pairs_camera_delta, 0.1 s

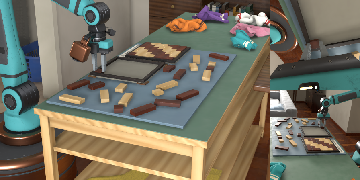R -145 -89 1741, 1 93 38, 91 14 -38, 29. Camera 612, -1 -93 -38

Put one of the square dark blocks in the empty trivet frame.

position x=+0 y=+1 z=+0 rotation rx=+0.0 ry=+0.0 rz=+0.1 grip=+16
